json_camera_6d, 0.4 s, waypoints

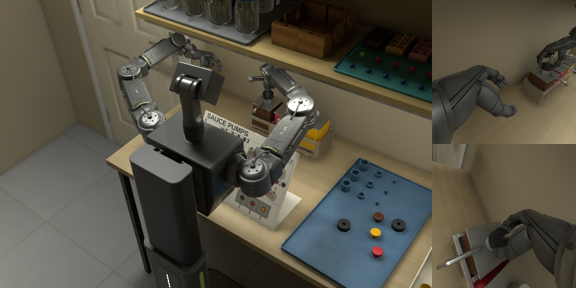R 217 -210 2025, 6 76 65, 10 -66 75, 40, tips 11 13 104, 20 65 105, 5 66 105, -8 34 50, -18 33 45. L -10 -315 2094, 44 89 11, -80 44 -42, 49, tips 13 -8 104, 20 -70 106, 5 -70 106, -8 -34 55, -18 -33 50. Base. Camera 1391, -6 -75 -66
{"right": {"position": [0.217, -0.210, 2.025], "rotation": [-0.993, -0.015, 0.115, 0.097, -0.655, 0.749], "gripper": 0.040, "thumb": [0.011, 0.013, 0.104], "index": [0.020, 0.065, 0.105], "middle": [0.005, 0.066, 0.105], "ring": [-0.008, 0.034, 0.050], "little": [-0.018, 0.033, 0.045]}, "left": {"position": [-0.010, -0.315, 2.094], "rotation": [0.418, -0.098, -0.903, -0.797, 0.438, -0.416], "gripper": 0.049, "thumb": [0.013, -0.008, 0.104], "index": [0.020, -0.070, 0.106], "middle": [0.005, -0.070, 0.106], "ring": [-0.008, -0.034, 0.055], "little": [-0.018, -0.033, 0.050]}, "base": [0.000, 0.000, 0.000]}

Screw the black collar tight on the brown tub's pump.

{"right": {"position": [0.215, -0.212, 2.025], "rotation": [-0.800, -0.355, 0.483, 0.596, -0.559, 0.577], "gripper": 0.025, "thumb": [0.014, 0.028, 0.101], "index": [0.019, 0.057, 0.104], "middle": [0.005, 0.058, 0.104], "ring": [-0.008, 0.035, 0.048], "little": [-0.018, 0.034, 0.043]}, "left": {"position": [-0.011, -0.315, 2.095], "rotation": [0.419, -0.097, -0.903, -0.796, 0.439, -0.416], "gripper": 0.049, "thumb": [0.013, -0.008, 0.105], "index": [0.020, -0.070, 0.106], "middle": [0.005, -0.070, 0.105], "ring": [-0.008, -0.034, 0.055], "little": [-0.018, -0.032, 0.050]}, "base": [0.000, 0.000, 0.000]}
